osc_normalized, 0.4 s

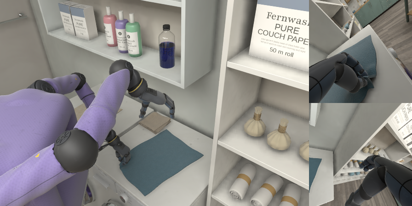R 490 73 531, -1 0 -100, 100 0 -1, 83, tips 17 -11 104, 26 92 107, 7 92 107. L 306 336 28, 0 -2 -100, -89 45 0, 0, tips 16 -27 105, 26 -40 106, 7 -40 106. Camera 478 -628 1062, 1 82 -57, 100 -4 -5

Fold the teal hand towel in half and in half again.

[0.000, 0.000, 0.000, 0.000, 0.000, 0.000, -1.00, 0.000, 0.000, 0.000, 0.000, 0.000, 0.000, 0.000, 0.000, 0.000, 0.005, -0.012, 0.115, 0.000, 0.000, 0.000, 1.00, 0.000, 0.000, 0.000, 0.000, 0.000, 0.000, 0.000, 0.000, 0.000]
